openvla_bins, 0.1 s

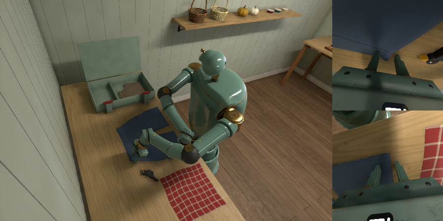R 111 281 1283, -3 68 73, 46 66 -60, 40. L -199 299 1219, -46 75 48, 45 66 -60, 40. Base. Camera 1103, 10 -71 -70

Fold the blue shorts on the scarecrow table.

128 128 128 128 128 127 74 128 128 129 128 127 129 76 128 128 128
